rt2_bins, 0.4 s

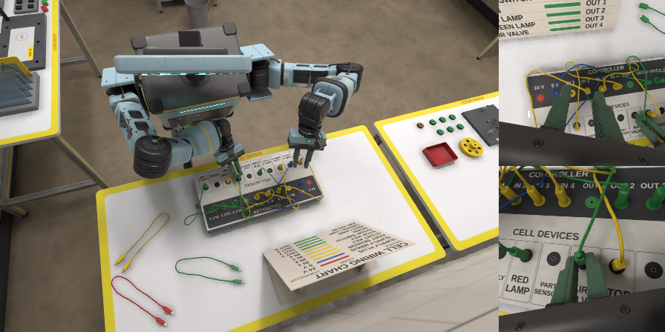R 358 82 85, 59 20 -78, 31 -95 -1, 12. L 473 266 282, 40 -15 -90, -35 -94 0, 28. Base. Camera 802 -81 1056, -42 20 -88, 31 95 7

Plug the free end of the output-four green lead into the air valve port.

0 128 128 127 127 128 128 255 128 128 128 128 128 128 191 128 128 128
